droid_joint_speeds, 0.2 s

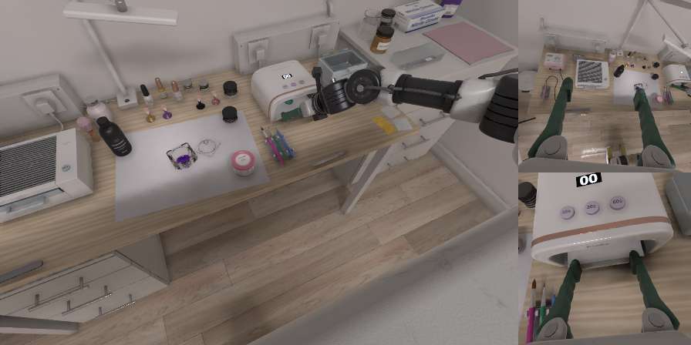R joints 85 50 -75 79 -30 -29 -85, 754 -426 27, 65 0 -76, 0 -100 0, 99. L joints 28 109 34 132 -62 5 -38, 542 404 496, 71 -17 -68, -15 -98 8, 124. Torso joints 421. Camera 193 -28 648, 51 -22 -83, -40 -92 0

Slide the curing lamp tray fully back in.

[-0.01, 0.00, 0.00, -0.01, 0.03, 0.04, -0.02, 0.03, 0.00, 0.00, 0.00, 0.00, 0.00, 0.00, 0.00, 0.00, 0.000]
